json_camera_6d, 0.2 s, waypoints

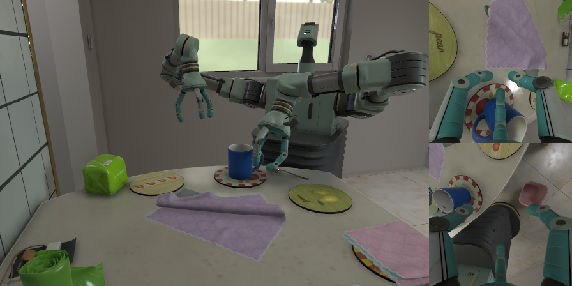R -59 -95 1048, 15 98 10, -29 -5 96, 105, tips 0 -61 147, 53 30 146, -52 30 147. L 130 53 834, -39 91 -17, -55 -38 -75, 33, tips 0 24 147, 21 -12 147, -21 -12 147. Camera 393, -1 -95 -30
{"right": {"position": [-0.059, -0.095, 1.048], "rotation": [-0.947, 0.169, -0.273, -0.285, -0.053, 0.957], "gripper": 0.105, "thumb": [0.000, -0.061, 0.147], "index": [0.053, 0.030, 0.146], "middle": [-0.052, 0.030, 0.147]}, "left": {"position": [0.130, 0.053, 0.834], "rotation": [0.742, 0.197, -0.641, -0.547, -0.375, -0.748], "gripper": 0.033, "thumb": [0.000, 0.024, 0.147], "index": [0.021, -0.012, 0.147], "middle": [-0.021, -0.012, 0.147]}}

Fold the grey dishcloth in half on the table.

{"right": {"position": [-0.059, -0.096, 1.048], "rotation": [-0.947, 0.168, -0.274, -0.286, -0.054, 0.957], "gripper": 0.105, "thumb": [0.000, -0.061, 0.147], "index": [0.053, 0.030, 0.146], "middle": [-0.053, 0.031, 0.147]}, "left": {"position": [0.121, 0.068, 0.820], "rotation": [0.730, 0.205, -0.652, -0.549, -0.392, -0.738], "gripper": 0.036, "thumb": [0.000, 0.026, 0.147], "index": [0.022, -0.012, 0.146], "middle": [-0.023, -0.013, 0.147]}}
